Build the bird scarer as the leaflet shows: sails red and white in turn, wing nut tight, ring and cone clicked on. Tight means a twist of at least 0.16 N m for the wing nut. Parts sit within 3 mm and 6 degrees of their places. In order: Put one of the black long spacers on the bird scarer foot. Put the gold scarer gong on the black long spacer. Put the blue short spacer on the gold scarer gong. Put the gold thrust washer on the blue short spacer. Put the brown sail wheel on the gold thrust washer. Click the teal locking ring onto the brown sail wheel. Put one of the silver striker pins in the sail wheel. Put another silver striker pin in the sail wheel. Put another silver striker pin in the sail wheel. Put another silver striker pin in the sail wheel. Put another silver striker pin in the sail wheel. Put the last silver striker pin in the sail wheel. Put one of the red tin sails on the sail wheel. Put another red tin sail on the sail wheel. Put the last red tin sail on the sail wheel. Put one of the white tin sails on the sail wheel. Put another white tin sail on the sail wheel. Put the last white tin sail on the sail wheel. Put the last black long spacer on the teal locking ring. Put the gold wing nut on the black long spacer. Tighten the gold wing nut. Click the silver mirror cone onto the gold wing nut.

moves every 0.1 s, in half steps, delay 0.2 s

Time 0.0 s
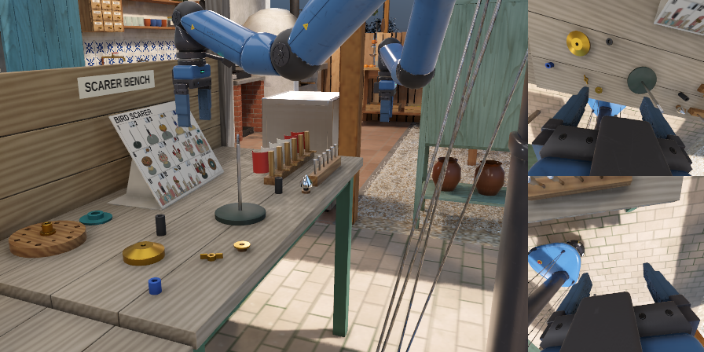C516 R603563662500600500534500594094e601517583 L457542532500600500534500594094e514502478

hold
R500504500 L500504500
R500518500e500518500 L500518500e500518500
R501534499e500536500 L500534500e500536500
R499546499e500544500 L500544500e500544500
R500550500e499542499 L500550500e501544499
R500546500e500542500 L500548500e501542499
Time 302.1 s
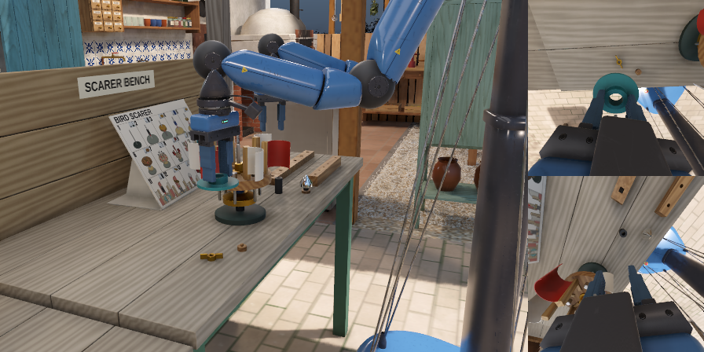C516 R504560598500600500594500533044e581521604 L474563486500600500560500580040e552518496

R513526525500464500500
R513524525500464500500
R510524525500464500500
R509526523500464500500
R508528519500464500500
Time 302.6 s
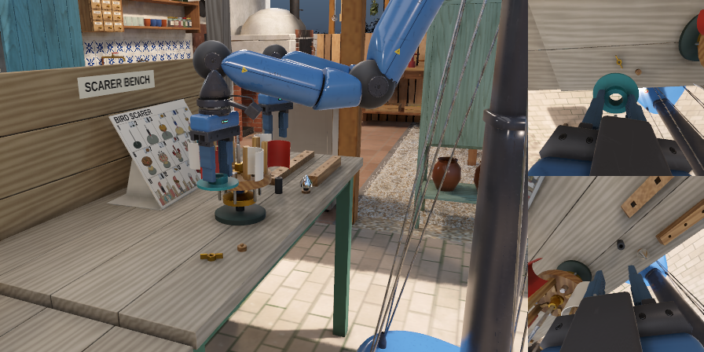C516 R507568606500600500577500564044e585522606 L474563486500600500560500580040e552518496

R506530515500464500500
R504532512500464500500
R503534505500466500500
R503538501501464502500
R502538499501464502500
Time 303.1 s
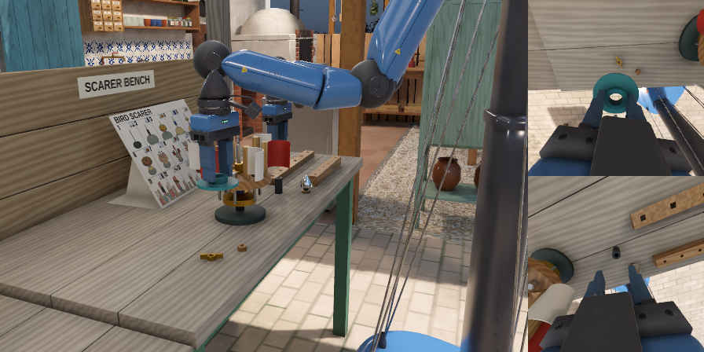C516 R508577610501600500550500586044e587523607 L474563486500600500560500580040e552518496

R502536499500464500500
R500532500500464500500
R500534500500472500500
R502542499500486500500
R502540499
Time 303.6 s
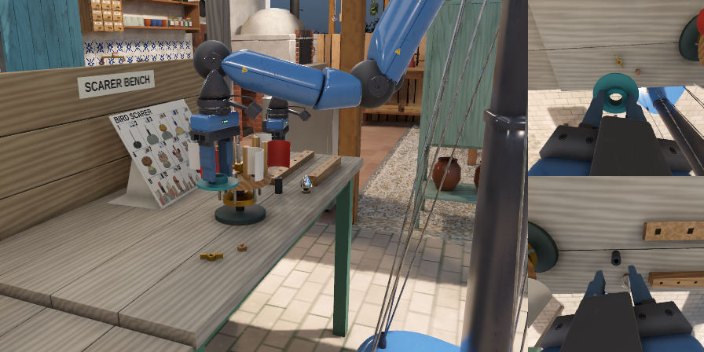C516 R508587609500600500519500598044e588523607 L474563486500600500560500580040e552518496

R501528502
R499514503
R500508500
hold
hold
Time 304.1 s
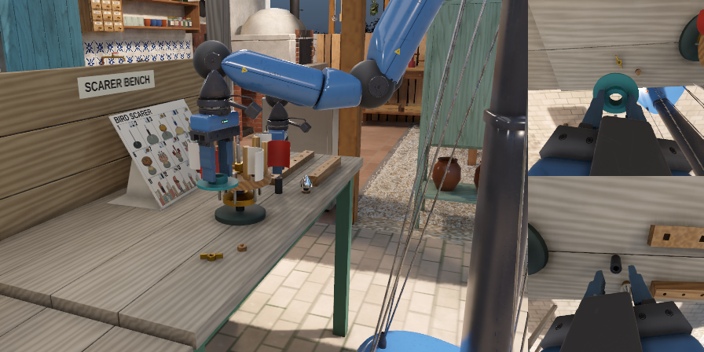C516 R508594610500600500518500598044e587523607 L474563486500600500560500580040e552518496

hold
R503506501
R503512501
R501514502
R498514504
R498520501
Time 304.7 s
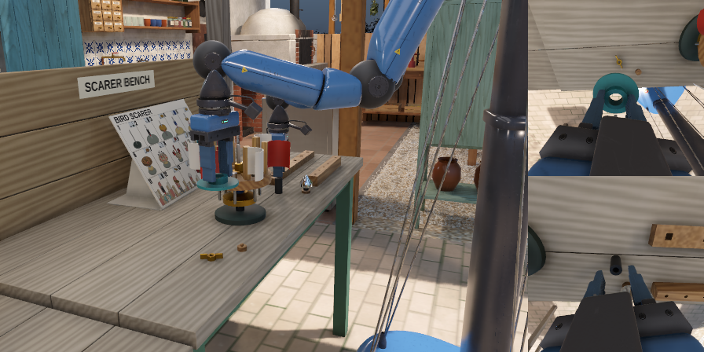C516 R508597610500600500518500598044e587523607 L474563486500600500560500580040e552518496

R500524500
R502526499
R502524499
R502520499
R499516498
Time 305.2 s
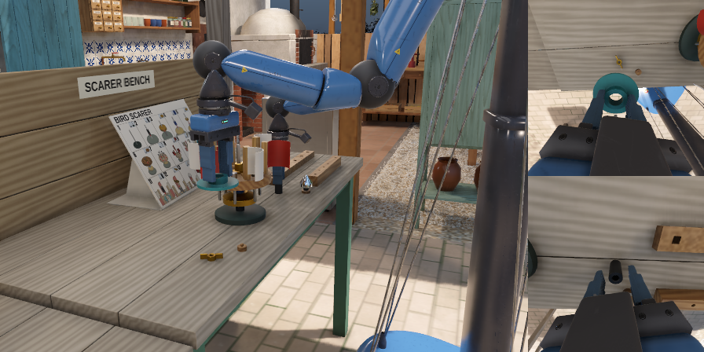C516 R508603610500600500518500598044e585522607 L474563486500600500560500580040e552518496

R500510500
R498506501
hold
R501500502
R501500502500500500468
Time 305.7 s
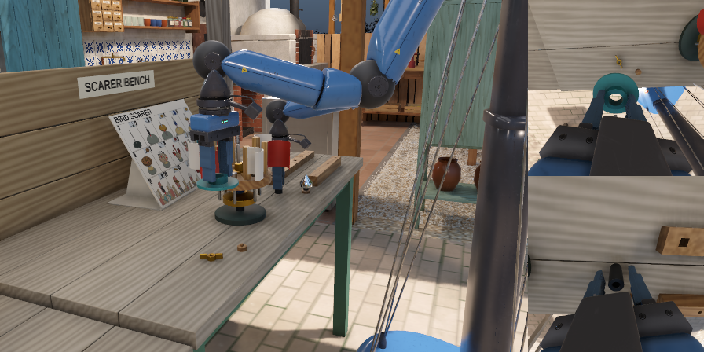C516 R508606610500600500518500598044e584522607 L474563486500600500560500580040e552518496

hold
hold
hold
hold
hold
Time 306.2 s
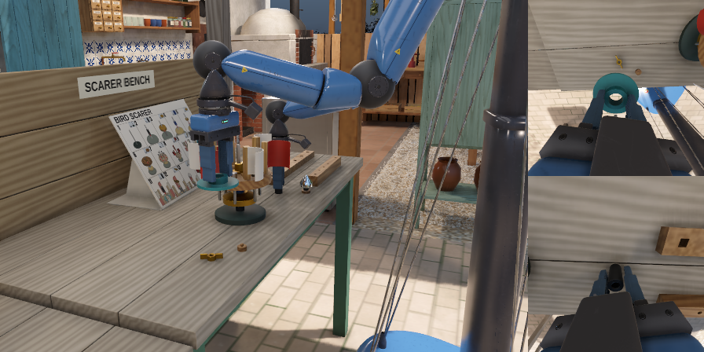C516 R508606610500600500518500598023e584522607 L474563486500600500560500580040e552518496

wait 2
R502494499 L497492509500498500500
R503486501 L493486522500496500500
R503478501 L491482536501492502500
R500472500 L492478545501490502500
R498464501 L490472556499488503500
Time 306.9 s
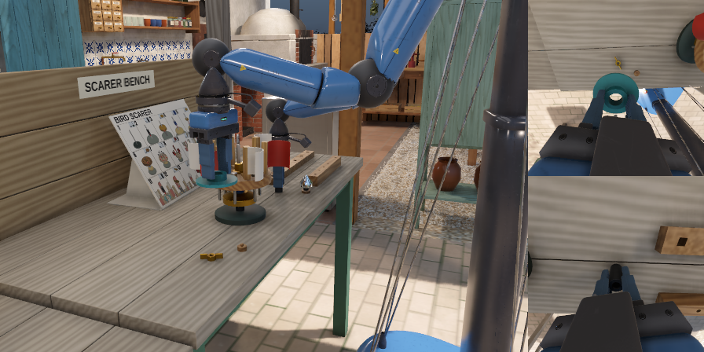C516 R508604610500600500518500598023e585522607 L472561490500600500558500581040e551517498

R498458501 L488468564499488503500
R500454500 L493468568501486502500
R500454500 L499470569501486502500
R503454501 L505478570501486502500
R503456501 L511486568503484501500
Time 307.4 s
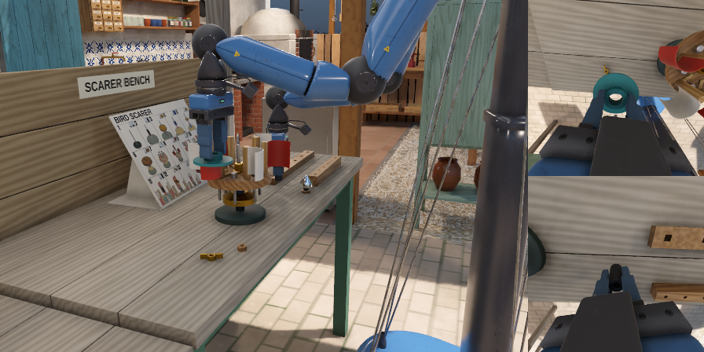C516 R508593610500600500518500598023e587523607 L470553506498600500548501588040e548516504

R501456502 L516488572503484501500
R501456504 L518490575503486501500
R502456503 L519490577503486501500
R501456502 L519488577502484499500
R499456503 L518490575502486499500
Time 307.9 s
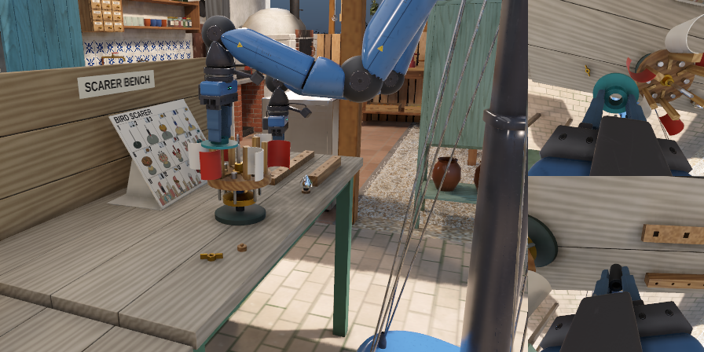C516 R508581611500600500518500598023e588523608 L473550527497600501534500594040e549516511

R499456503 L516492576502488499500
R498456501 L517494573500488500500
R497458502 L519494570500490500500
R498464501 L518496561502492499500
R498472501 L514498549501494497500
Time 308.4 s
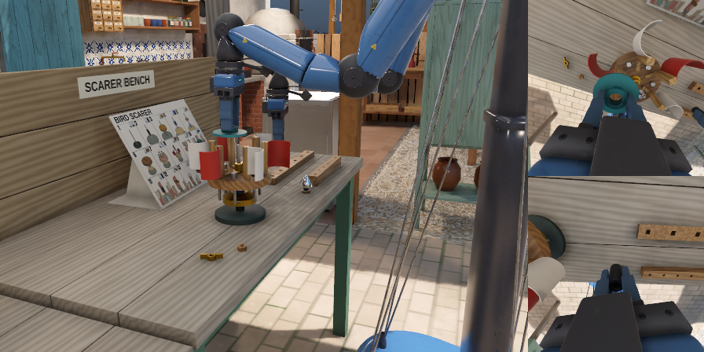C516 R508568611500600500518500598023e587523608 L477548548497600501522500598040e549514519

R498480501 L509498535
R500486500 L506500523502498499500
L502506510
L501514502500500500500
L502524499499500498500
